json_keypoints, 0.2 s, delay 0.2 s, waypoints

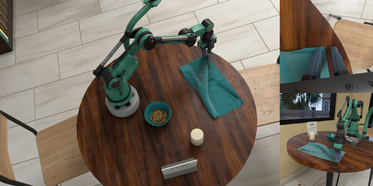R 216 381 770, 0 0 -100, 47 89 0, 18. Camera 560 -387 1866, -39 35 -85, 84 52 -17
{"arm": {"points": [215.9, 380.6, 890.4, 207.2, 363.8, 770.4, 224.8, 397.3, 770.4]}}

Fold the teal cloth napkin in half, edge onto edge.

{"arm": {"points": [220.6, 353.9, 935.4, 208.9, 332.1, 815.3, 232.4, 376.0, 815.4]}}
